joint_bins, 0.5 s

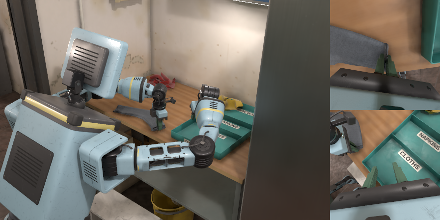R joints 121 50 -72 84 -79 77 -20, 628 -254 139, 32 47 -82, 82 -57 -1, 43. L joints 129 -5 -103 55 -77 85 29, 588 -42 15, 3 4 -100, -49 -87 -6, 7. Torso joints 368. Base. Camera -620 -1073 969, 68 56 -47, 63 -77 0

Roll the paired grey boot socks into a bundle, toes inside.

128 129 128 129 128 128 128 100 128 136 137 129 136 128 121 17 128 128 128 128
